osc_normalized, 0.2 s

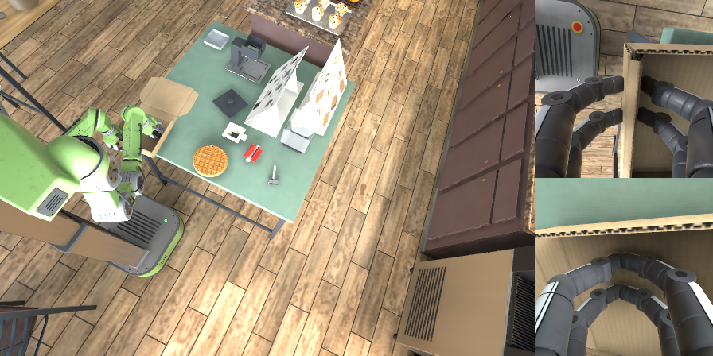R 470 0 774, 30 2 -95, -96 -1 -30, 0, tips 18 -7 146, 18 2 144, -18 1 143, -18 -8 146. L 319 96 787, 6 1 -100, 99 11 7, 10, tips 18 21 144, 18 -5 140, -18 -6 141, -18 20 144. Base. Camera -22 -723 2064, 38 7 -92, 43 -89 11

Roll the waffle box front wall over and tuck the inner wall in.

[0.000, 0.000, 0.000, 0.000, 0.000, 0.000, 0.99, 0.000, 0.000, 0.000, 0.000, 0.000, 0.000, 0.000, 0.000, 0.000, 0.000, 0.000, 0.000, 0.021, 0.000, -0.006, -0.006, 0.026, 0.010, 1.00, 0.000, 0.000, 0.000, 0.000, 0.008, -0.002, 0.000, 0.013, -0.017, 0.000, 0.000, 0.000, 0.000, 0.000, 0.000]
